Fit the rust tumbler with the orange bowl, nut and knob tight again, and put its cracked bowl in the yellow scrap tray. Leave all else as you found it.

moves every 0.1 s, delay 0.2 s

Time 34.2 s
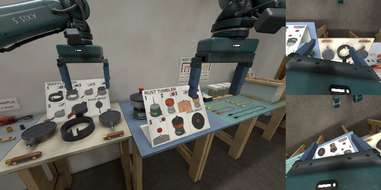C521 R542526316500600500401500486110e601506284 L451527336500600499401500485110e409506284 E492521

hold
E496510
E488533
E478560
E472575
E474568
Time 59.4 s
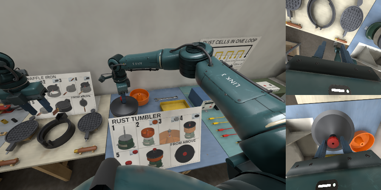C541 R467604359500600500495500600044e534533327 L391587321500600500596500528047e371520250 E484541

R500500500500552501500
R500500500500552500500
R500500500500551500500
R500500500500551501500
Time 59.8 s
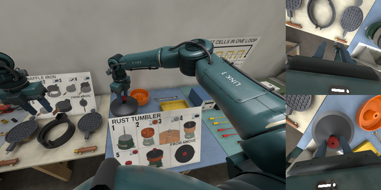C541 R467604359500600500560500580044e533531327 L391587321500600500596500528047e371520250 E484541

R500500500500552501500e497492498
R500500500500552500500
R499499500500552500500
R500500500500552500500
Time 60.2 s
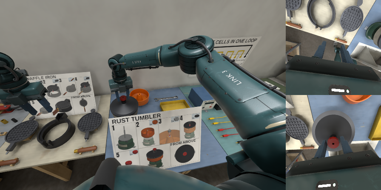C541 R467604359500600500600500505044e532527326 L391587321500600500596500528047e371520250 E484541

R500500500500551500500
R500500500500551501500
R500500500500552501500
R501500500500552500500
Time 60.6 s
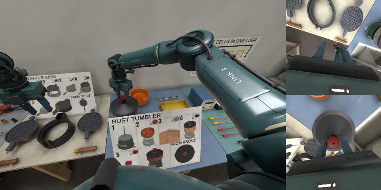C541 R467604359500600500580500441044e531525325 L391587321500600500596500528047e371520250 E484541

R500499500500552500500
R500500500500550501500e494490496
R500500500500533501500
R500499500500513500500
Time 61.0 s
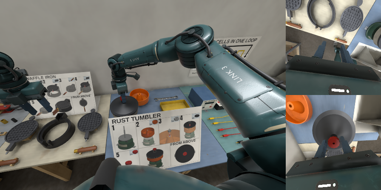C541 R467604359500600500506500400044e529522324 L391587321500600500596500528047e372520250 E484541

hold
hold
R500500500500500500460
R500501500500500500460
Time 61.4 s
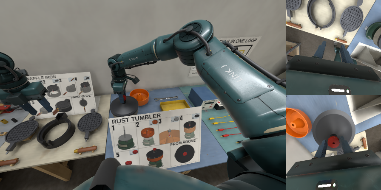C541 R467604359500600501494501400044e528521324 L391587321500600500596500528047e371520250 E484541

R500501500499500500460
R500500500500499500466
hold
R500500501500500500500
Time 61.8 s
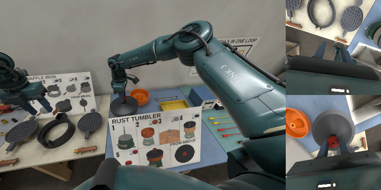C541 R467604358500600500494500400032e528521324 L391587321500600500596500528047e371520250 E484541

R500500501500492500500
R500500501500472500500
R500500501500455500500
R500500501500449500500
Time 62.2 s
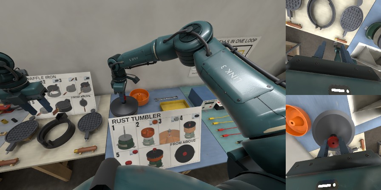C541 R467604358500600500513500401031e529522324 L391587321500600500596500528047e371520250 E484541

R500500501500449499500
R500500501501448499500
R500500501500448499500
R500500501500448499500
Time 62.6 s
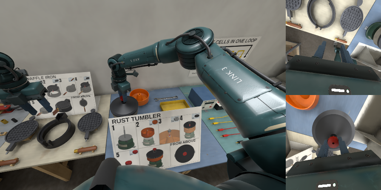C541 R467604358500600500585500447031e531525325 L391587321500600500596500528047e371520250 E484541

R500500501500448500500
R500500501500448500500
R500500501501449500500
R500500501501448500500
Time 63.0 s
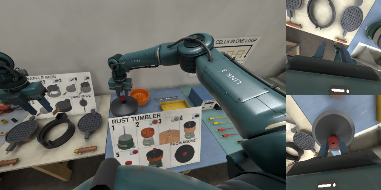C541 R467604358500600500598500522031e533528327 L391587321500600500596500528047e371520250 E484541

R500500501501448499500
R500500501501448499500e500501500
R500500501501448499500
R500500501501448499500
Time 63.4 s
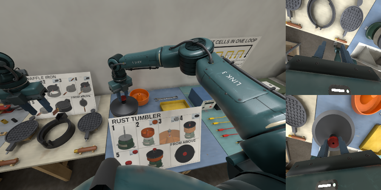C541 R467604358500600500562501579031e534530327 L391587321500600500596500528047e371520250 E484541

R500500501501449500500
R500500501500448500500
R500500501501448500500
R500500501501449500500
